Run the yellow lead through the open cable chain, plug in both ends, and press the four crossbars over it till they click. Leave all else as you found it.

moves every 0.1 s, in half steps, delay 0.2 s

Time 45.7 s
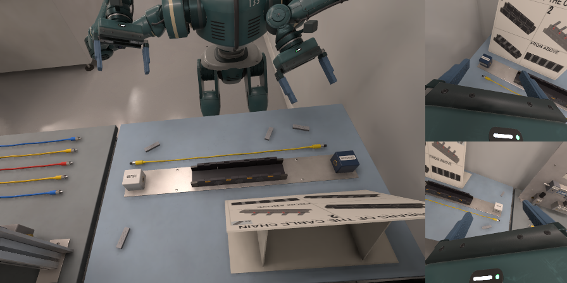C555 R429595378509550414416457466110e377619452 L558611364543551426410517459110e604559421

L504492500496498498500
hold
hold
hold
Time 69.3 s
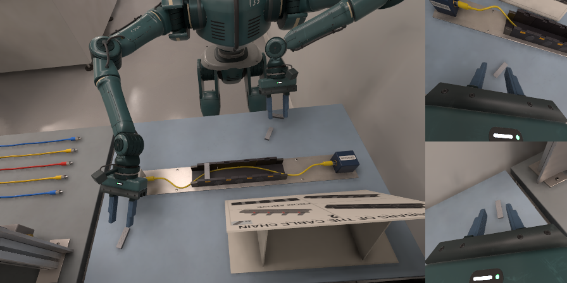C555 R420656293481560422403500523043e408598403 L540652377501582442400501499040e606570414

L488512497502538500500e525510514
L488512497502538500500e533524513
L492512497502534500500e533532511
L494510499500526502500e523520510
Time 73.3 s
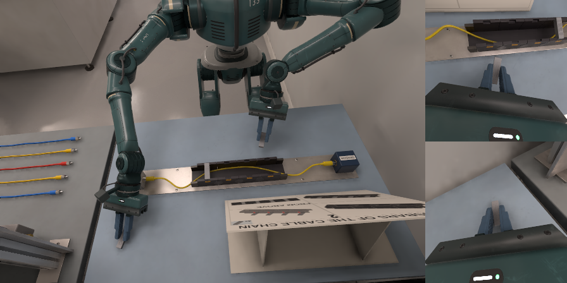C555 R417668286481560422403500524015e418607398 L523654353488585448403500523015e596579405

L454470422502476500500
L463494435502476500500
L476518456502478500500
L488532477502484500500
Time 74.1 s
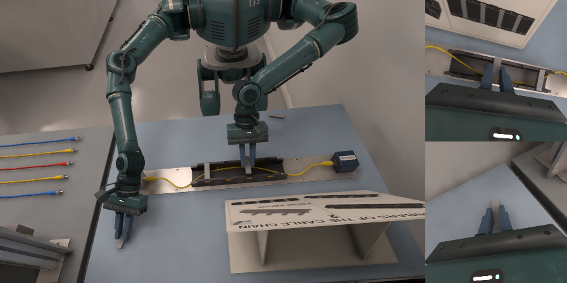C555 R417668286481560422403500524015e418607398 L512655334503586450400500496015e573585397

hold
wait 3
L502508502
L505516506500502498500
L502516504
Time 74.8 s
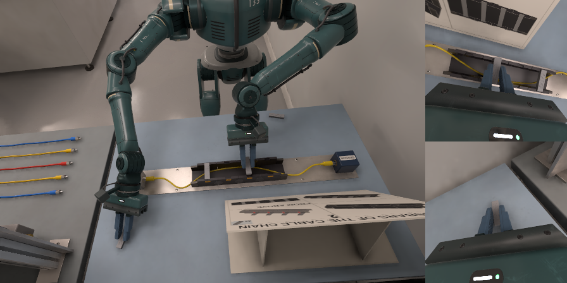C555 R417668286481560422403500524015e418607398 L512655334503586450400500495015e573585397

L500510500
L500508500
L500506500
L500504498498500500500
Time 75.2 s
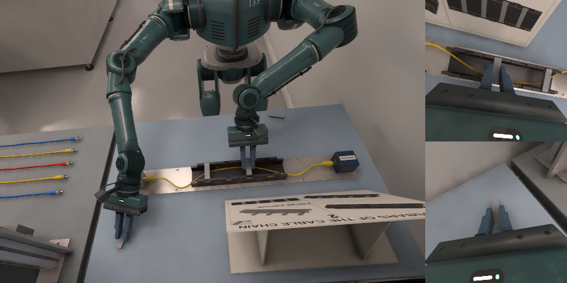C555 R417668286481560422403500524015e418607398 L512658334503586450400501496015e573586397

L500502496496500500500
L502506498492500499500
L502512500490500499500
L500516500
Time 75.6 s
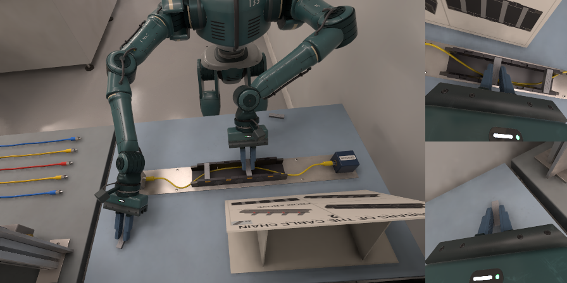C555 R417668286481560422403500524015e418607398 L512659334503585447400501496015e573587397

L500524502
L500526502502500500500
hold
L502514500
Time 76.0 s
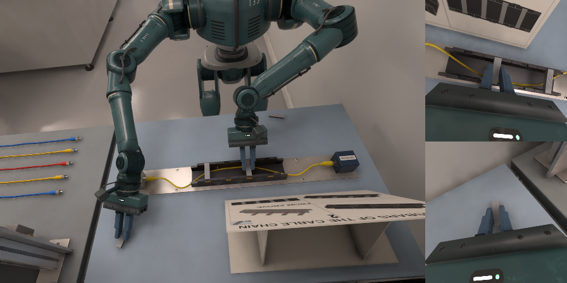C555 R417668287481560422403500524015e418607398 L512660334503582443400501496015e573587397

L500502500e498492502
L500498500
L500496500
hold
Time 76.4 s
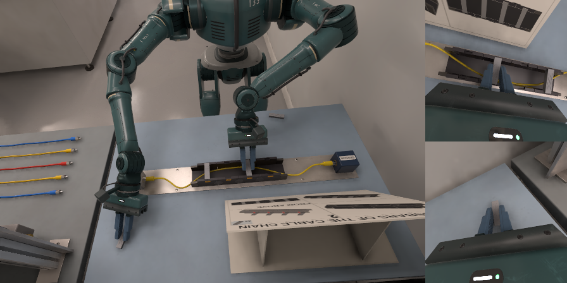C555 R417668286481560422403500524015e418607398 L512660334503583444400501496015e573586397

hold
L500496500500500500519
hold
L500500502502500500500
hold
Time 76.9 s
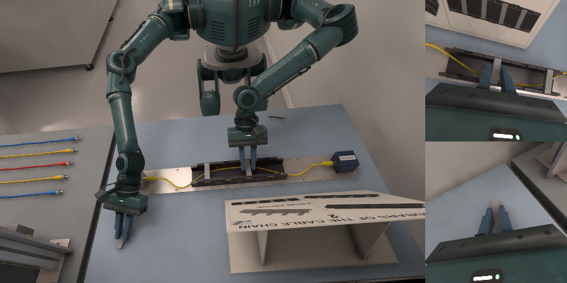C555 R417668286481560422403500524015e418607398 L512659334503583444400501496024e573585397

hold
hold
R500492500 L500494502500500500506
R500476500 L500480504
R513456507500498500500 L512466515498502500500
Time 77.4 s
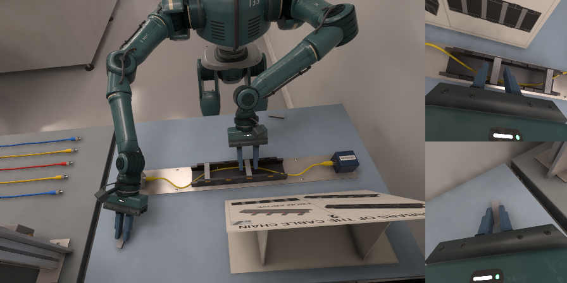C555 R417668286481560422403500524015e418607398 L512659334503583444400501496034e573585397

R534444521502494498500 L533458531494506501500
R560448536502492500500 L556458541490508501520
R581468548502490500500e476458518 L571466547490508501500
R592486555502490500500e485470512 L577474551490508501500
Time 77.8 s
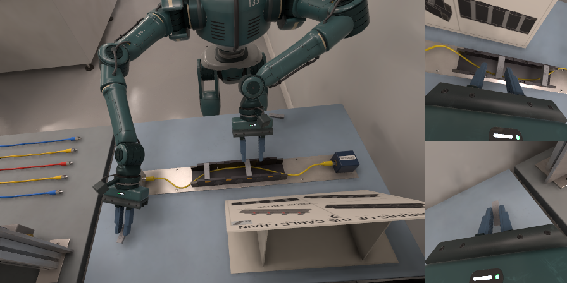C555 R424657290484561422402500521015e413598401 L519650340501581441400501500049e583578401

R594494557504492500500e495476507 L579476550490508501500
R594494555504492500500e502480502 L575476549490510501500
R596494555502490500500 L573478547492508501500
R594494555502490500500 L560482540494506501500e569494551
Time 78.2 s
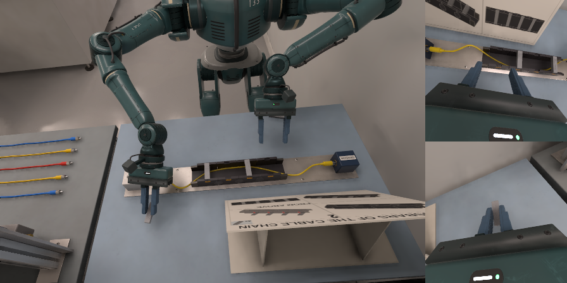C555 R445655302489562422401500514015e411593402 L535645351495576435400500506060e603574411

R594494555502490500500 L543488526494504499500e548494539
R592492555502490500500 L523494514
R594494555504492500500 L509500505500502500500
R594494555504492500500e535486485
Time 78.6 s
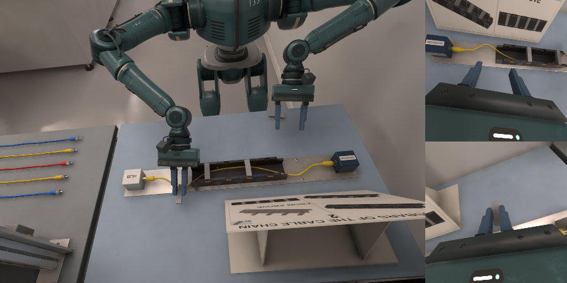C555 R465653314495563422400500506015e414591401 L545642357493573432400500510060e614573419

R594494555502490500500e539482484
R590494553502490500500
R583496550502492500500
R566506540502494500500 L500500500
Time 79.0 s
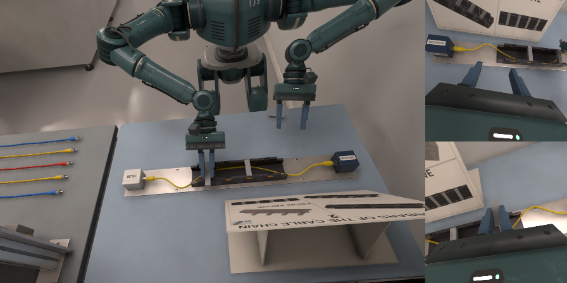C555 R485651326500564423400500500015e422588397 L545642357492573432401499511060e615573420

R538516522502494500500
R517518508
R504512504
hold
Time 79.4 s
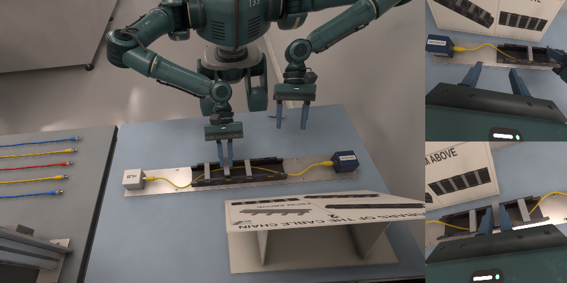C555 R495654332503565424400500496015e427589395 L545642357492573432401500511060e615573420

R500500500
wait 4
R500508498500498500500
R500516498e506506497
R500516498e506504497
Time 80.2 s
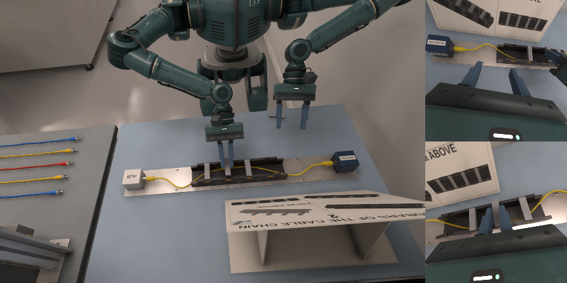C555 R496654332503565424400500496015e427590395 L545642357492573432401500511060e615573420

R500508498
R500504498498500500500
R500504498496500500500
R500508500492500501500
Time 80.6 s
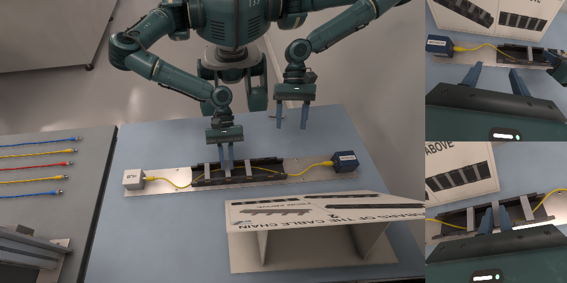C555 R495657332504565424400500495015e428591395 L545642357492573432401500511060e615573420

R500512500490500499500
R500514500
R500520500
R500522500
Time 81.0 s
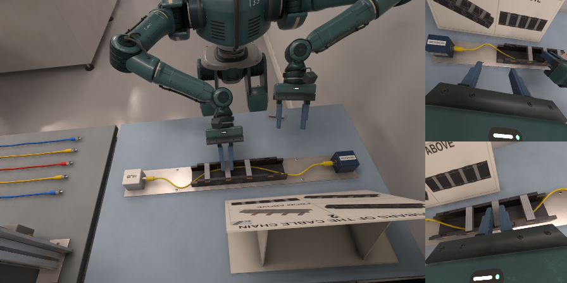C555 R495658332504560420400500495015e428593394 L545642358492573432401500511060e615573420

hold
R500510498
R500502500
R500498500
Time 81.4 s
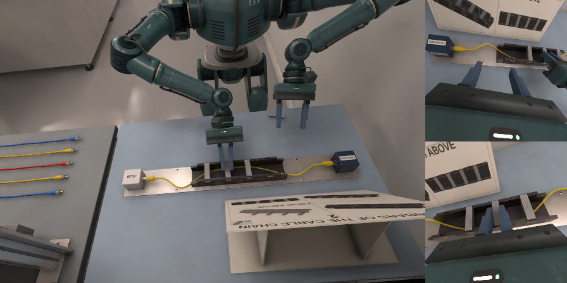C555 R495658332504560420400500495015e428593394 L545642358492573432401500511060e615573420

R500496498
hold
hold
R500494500500500500519
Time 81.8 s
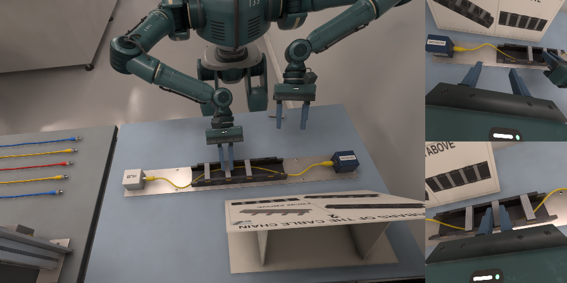C555 R495658332504561421400500495015e428593394 L545642357492573432401500511060e615573420

hold
hold
hold
R500502500
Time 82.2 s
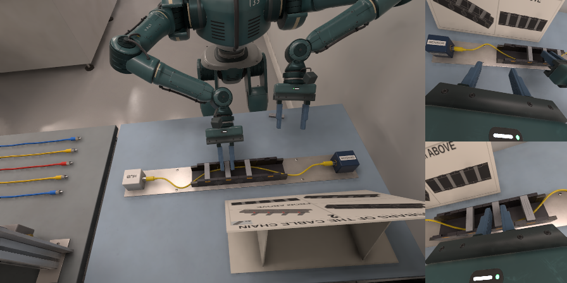C555 R495657332504560420400500495024e428593394 L545642357492573432401500511060e615573420

hold
R500500500500500500506
R500488504
R495474509502498500500e491476507
R474464521504496500500e464464520
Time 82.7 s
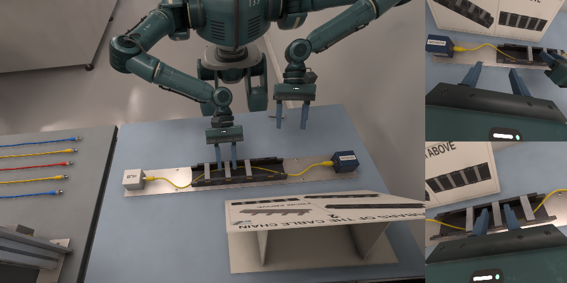C555 R495657332504561421400500495039e427592395 L545642357492573432401500511060e615573420

R449460533506494501520
R430466543510492501500
R420474546512490501500
R418480546510490501500e414482565
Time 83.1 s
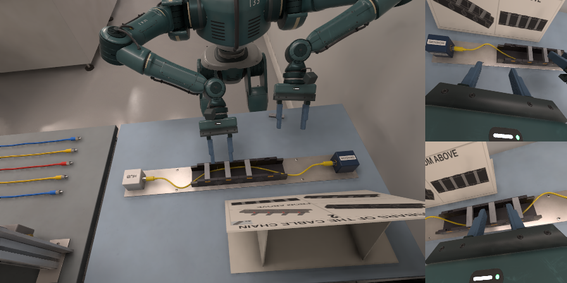C555 R488649337507563423400500491053e415585401 L545642357492573432401499511060e615573420

R416478545510490503500e419482572
R420478544510492503500e425490576
R426480542510492501500
R447488529508494501500
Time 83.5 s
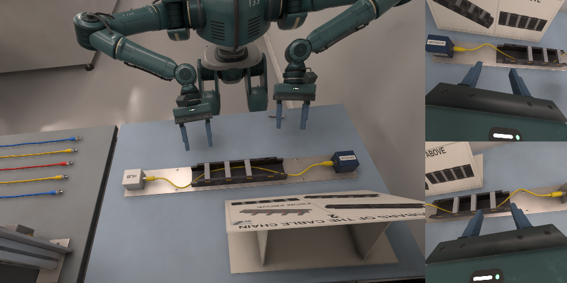C555 R470644347511569429401500484060e397582417 L545642357492573432401499511060e615573420

R466492517506496501500
R485498510
R494500503
hold
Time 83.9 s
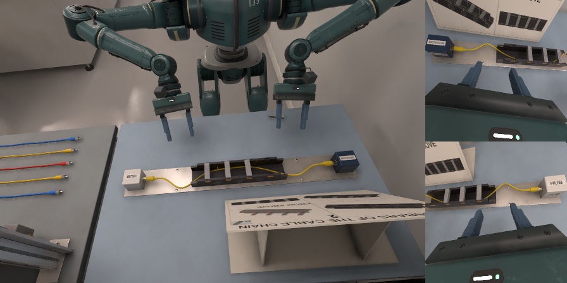C555 R460641353514573433402500480060e389583426 L545642357492573432401499511060e615573420

hold
R500500500500500500480 L491504491498498500522
L482510478496496500500
L466518457492492501500
